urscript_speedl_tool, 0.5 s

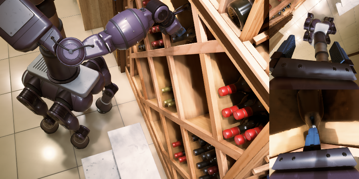R 183 775 847, 61 77 19, 31 -1 -95, 0. L -75 685 1008, 0 100 0, -45 0 -89, 94. Camera 1849, -1 81 58, 100 1 0

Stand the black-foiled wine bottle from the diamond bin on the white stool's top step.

speedl(in_tool([0.000, 0.000, 0.000, 0.00, 0.00, 0.00]), a=5) # right
rq_move(149) # right
speedl(in_tool([0.000, 0.000, 0.000, 0.00, 0.00, 0.00]), a=5) # left
rq_move(0) # left
